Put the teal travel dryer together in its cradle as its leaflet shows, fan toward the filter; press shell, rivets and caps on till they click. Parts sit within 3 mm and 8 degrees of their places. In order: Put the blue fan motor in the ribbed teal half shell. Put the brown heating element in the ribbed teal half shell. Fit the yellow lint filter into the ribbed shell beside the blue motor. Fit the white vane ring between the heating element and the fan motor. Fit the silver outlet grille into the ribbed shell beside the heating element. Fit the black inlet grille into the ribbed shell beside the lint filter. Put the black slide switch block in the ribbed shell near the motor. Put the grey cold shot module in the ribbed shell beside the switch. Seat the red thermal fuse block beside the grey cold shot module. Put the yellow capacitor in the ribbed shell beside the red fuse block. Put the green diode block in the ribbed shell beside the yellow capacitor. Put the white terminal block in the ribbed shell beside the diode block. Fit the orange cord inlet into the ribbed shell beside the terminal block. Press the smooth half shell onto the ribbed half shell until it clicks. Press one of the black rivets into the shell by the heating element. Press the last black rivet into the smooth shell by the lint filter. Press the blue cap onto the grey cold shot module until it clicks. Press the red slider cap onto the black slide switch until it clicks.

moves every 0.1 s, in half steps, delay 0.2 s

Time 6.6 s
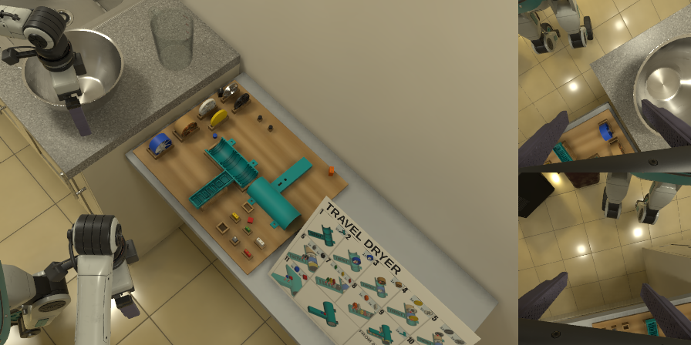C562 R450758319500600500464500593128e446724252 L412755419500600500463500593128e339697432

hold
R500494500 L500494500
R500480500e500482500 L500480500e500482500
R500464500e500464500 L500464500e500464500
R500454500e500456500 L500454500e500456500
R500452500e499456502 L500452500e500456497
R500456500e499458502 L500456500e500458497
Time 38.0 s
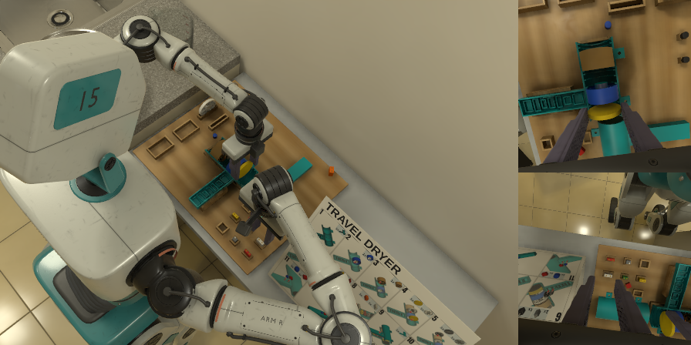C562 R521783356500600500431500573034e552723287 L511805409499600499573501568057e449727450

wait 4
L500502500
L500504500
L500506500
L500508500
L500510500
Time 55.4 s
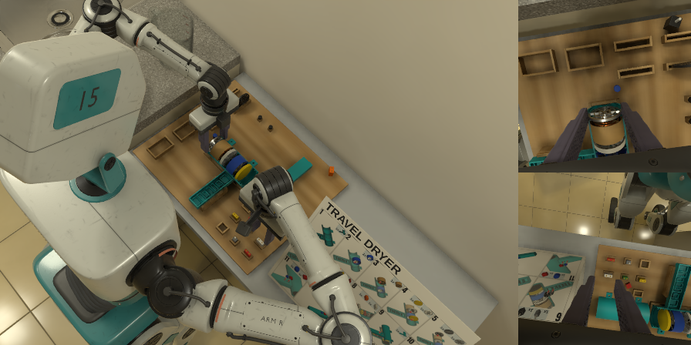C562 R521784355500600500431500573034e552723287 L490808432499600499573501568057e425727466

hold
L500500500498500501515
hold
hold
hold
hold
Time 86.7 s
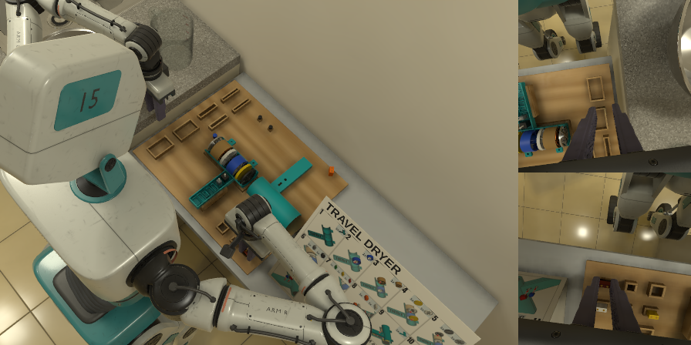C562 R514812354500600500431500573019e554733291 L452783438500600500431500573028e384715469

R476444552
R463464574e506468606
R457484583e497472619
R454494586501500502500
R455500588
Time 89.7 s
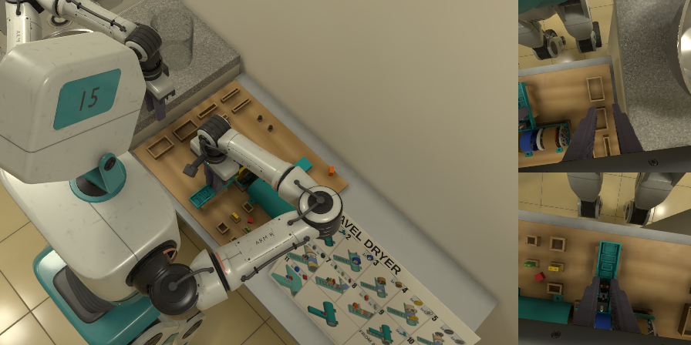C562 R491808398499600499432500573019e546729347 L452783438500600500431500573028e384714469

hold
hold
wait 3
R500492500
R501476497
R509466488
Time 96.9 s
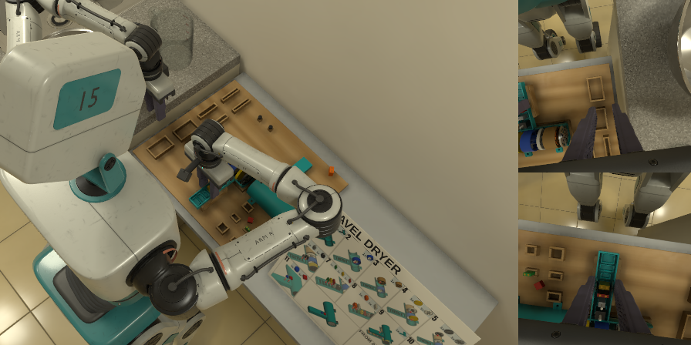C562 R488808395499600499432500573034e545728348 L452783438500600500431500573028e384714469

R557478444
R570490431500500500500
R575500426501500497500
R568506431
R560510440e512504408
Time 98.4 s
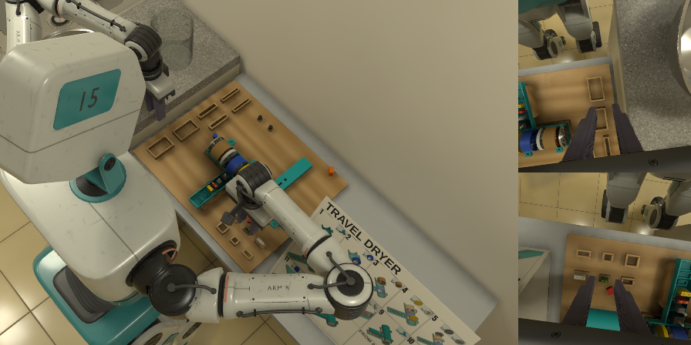C562 R514808369500600500432500573034e556728308 L452783438500600500431500573028e384714469

R499522498
R500516500
R500508500
hold
hold
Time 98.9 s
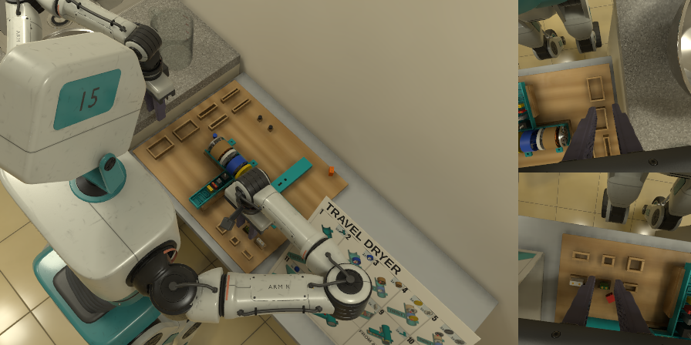C562 R513814369500600500431500573034e556732309 L452783438500600500431500573028e384714469

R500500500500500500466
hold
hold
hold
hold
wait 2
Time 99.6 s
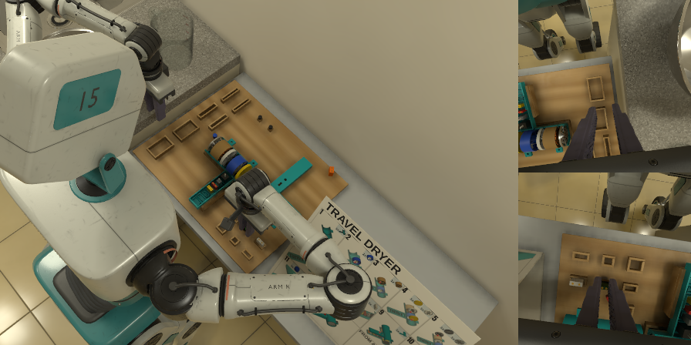C562 R513814369500600500431500573013e556732309 L452783438500600500431500573028e384714469

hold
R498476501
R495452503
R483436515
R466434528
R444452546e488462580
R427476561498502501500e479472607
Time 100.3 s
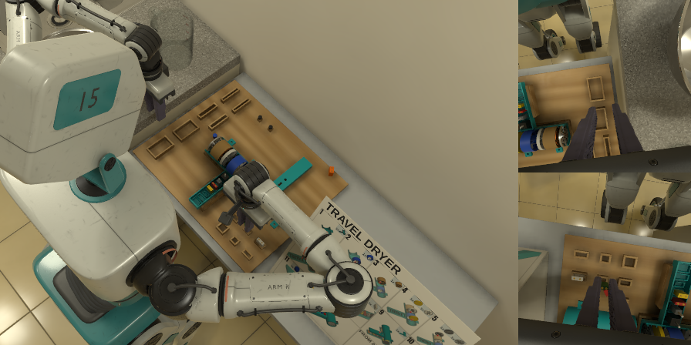C562 R512805371500600500431500573014e556728311 L452783438500600500431500573028e384714469

R419492566e471486614
R419502566e466496605
R429516557502500503500e464506587
R445530545
R471536525
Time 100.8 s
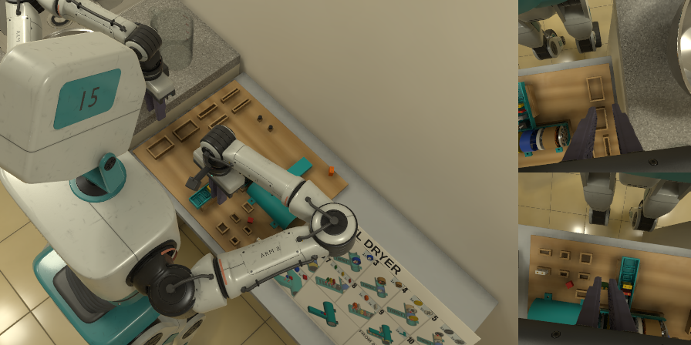C562 R493798386500600498432501573013e549722339 L452783438500600500431500573028e384714469

R491534508
R500520500
R502506499
hold
hold
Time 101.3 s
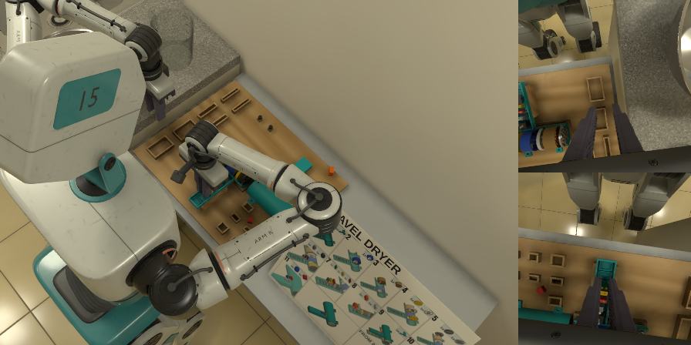C562 R485806392499600499432500573013e545726348 L452783438500600500431500573028e384714469

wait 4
R500502500
R499506498
R499508498
R500508500
R500508500
R500508500
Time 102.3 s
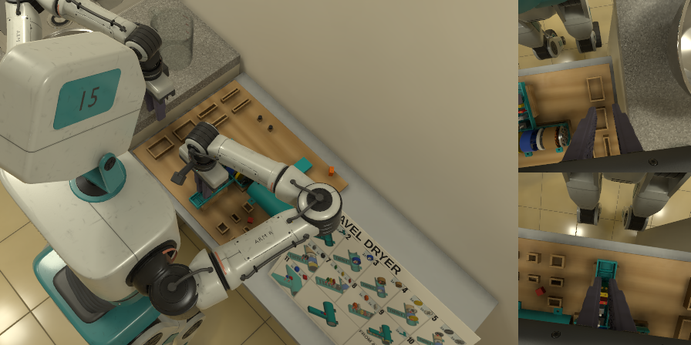C562 R485807392499600499432500573013e545726348 L452783438500600500431500573028e384714469

hold
hold
hold
R500500500499500498521
hold
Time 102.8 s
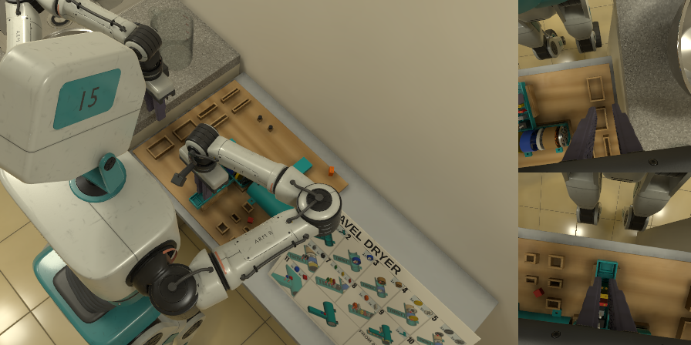C562 R485808392499600499432500573013e545727348 L452783438500600500431500573028e384714469

hold
hold
hold
hold
R503488498
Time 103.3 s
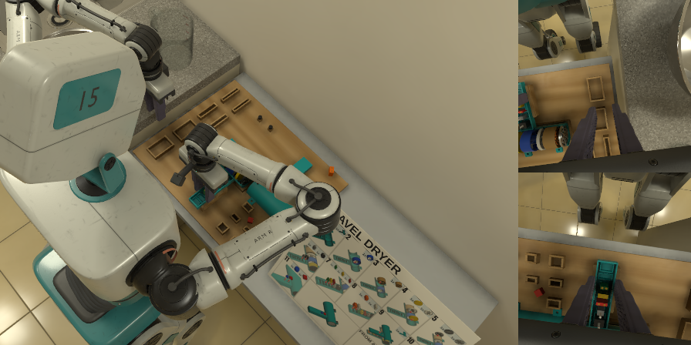C562 R485808392500600499432501573034e545727349 L452783438500600500431500573028e384714469

R509470492
R527464479
R553472456
R572484442
R581496434
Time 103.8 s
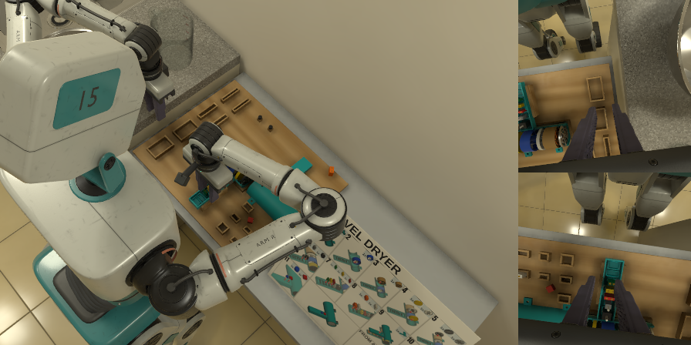C562 R490802389500600499432500573034e547724345 L452784438500600500431500573028e384714469

R584500430e529502382
R584500430499500498500e520502375
R580502435501500497500e508508383
R573508439e500514392
R556516454e494512424
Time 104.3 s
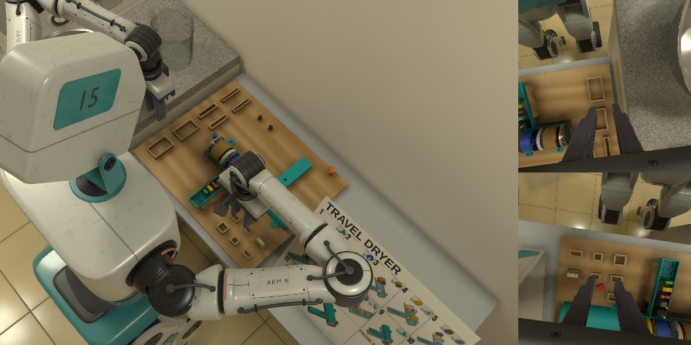C562 R512801370499600500432499573034e556725313 L452783438500600500431500573028e384714469

R534526472e496514458
R519524489
R507512496
hold
hold
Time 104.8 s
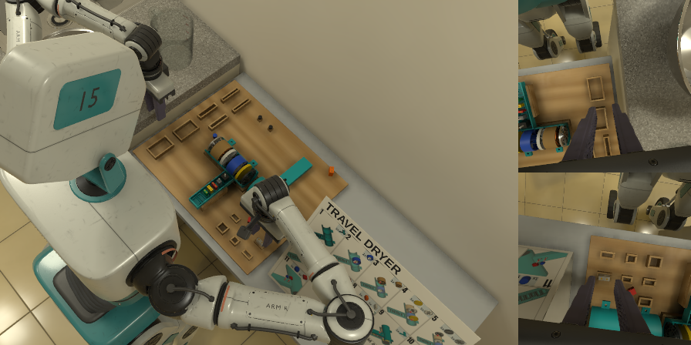C562 R523806361500600500432500573034e555729294 L452783438500600500431500573028e384714469

hold
R500512500
R499526498
R497530499
R497528499
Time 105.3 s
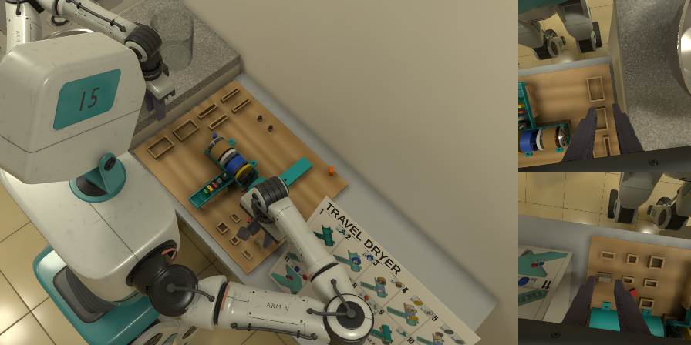C562 R522808361500600500432500573034e555729295 L452783438500600500431500573028e384714469

R500522500
R500516500
R500508500
hold
hold
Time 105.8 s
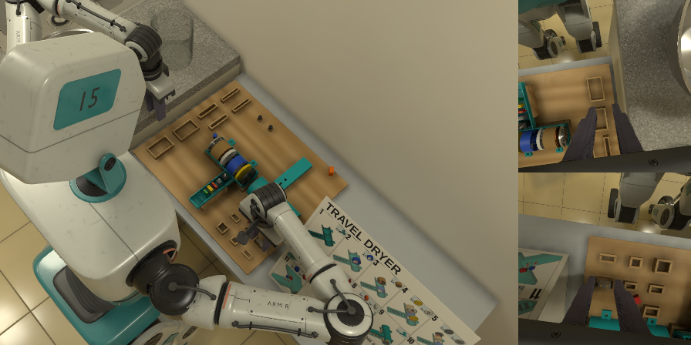C562 R522814361500600500432500573034e555732296 L452783438500600500431500573028e384714469

R500500500500498500466
hold
hold
hold
hold
hold
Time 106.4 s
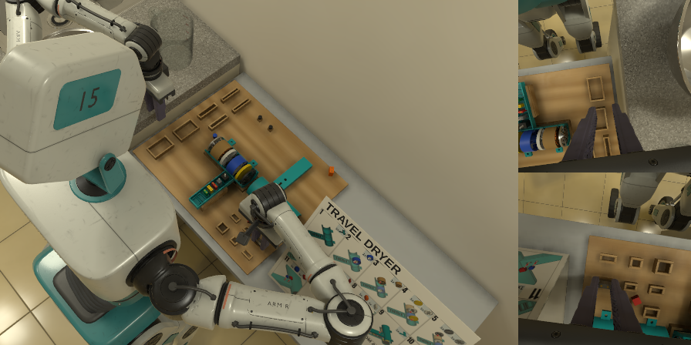C562 R522814361500600500431500573021e555732295 L452783438500600500431500573028e384714469

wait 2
R498476501
R495452503
R481436514
R463432527
R441452545e503464582
R425476558e498468609
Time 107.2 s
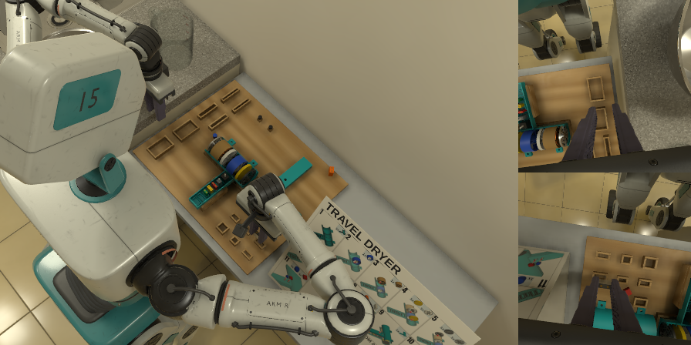C562 R519803363500600500431500573021e555729297 L452783438500600500431500573028e384714469

R415492564e490478621
R412500563499500503500e480488620
R412502563
R416504563
R427516554
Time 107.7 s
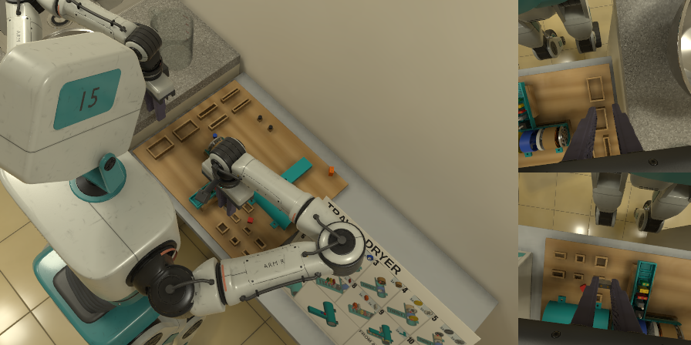C562 R498798379500600498431501573021e553721326 L452784438500600500431500573028e384714469

R443528542
R470534523
R491534508
R500520500
R502506499
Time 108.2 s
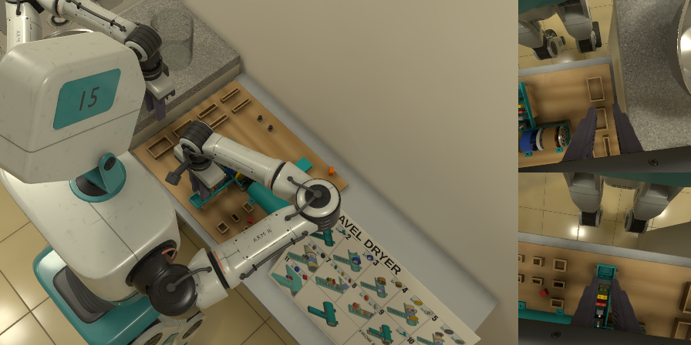C562 R483804390500600499431501573021e544724349 L452783438500600500431500573028e384714469

hold
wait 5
R500502500500502500500
R500506500
R500508500
R500508500
